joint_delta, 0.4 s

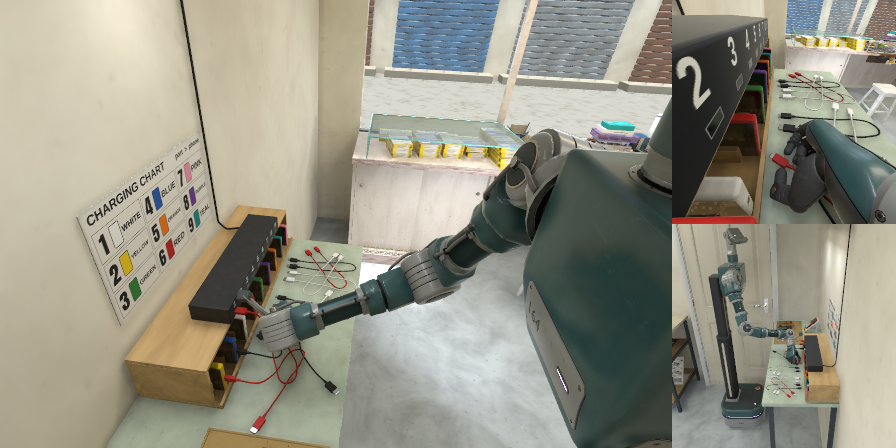R joints 15 27 -33 74 -16 -84 150, 519 -350 -3, 49 -18 -85, -34 -94 0, 11, tips 18 28 106, 18 65 108, 6 44 74, -10 41 66, -21 39 59. Torso joints 904. Base. Camera 291 279 731, 9 -84 -54, -99 -12 3

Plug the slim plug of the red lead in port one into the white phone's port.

R500498499490499511505496t499504500i500497500m500500500r500499500l501500500 B500500500
